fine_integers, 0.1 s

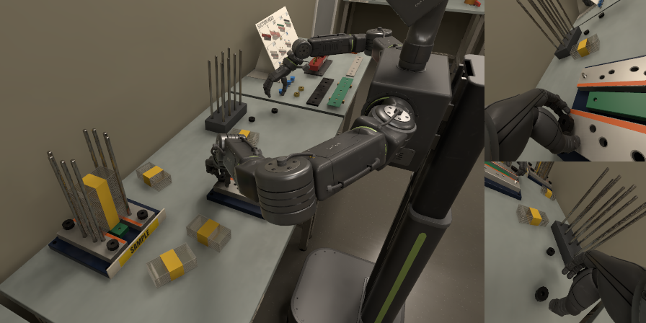R 496 -309 88, 0 0 -100, 78 63 0, 45, tips 13 11 105, 17 69 105, 3 69 105, -11 69 102, -23 71 91. L 465 227 51, -2 1 -100, -77 64 3, 38, tips 13 -14 104, 20 -64 105, 5 -64 105, -8 -34 55, -17 -33 50. Base. Camera 103 882 691, 33 -72 -61, -91 -42 1
49632,-30913,8779,13480,28370,46,4539,1265,1069,10479,1737,6862,10541,332,6874,10515,-1054,6929,10230,-2321,7080,9146,46483,22695,5098,13314,-28306,-336,3793,1289,-1382,10422,2044,-6444,10519,497,-6426,10514,-831,-3413,5515,-1742,-3299,5027,0,0,0

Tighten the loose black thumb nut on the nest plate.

49640,-30933,8799,13484,28368,41,4549,1277,1042,10480,1734,6889,10502,335,6831,10528,-1059,6992,10227,-2322,7064,9149,46750,22688,5203,20332,-23931,-142,3789,1299,-1351,10421,2040,-6412,10518,495,-6385,10510,-831,-3410,5433,-1724,-3302,5041,1,-6,-1
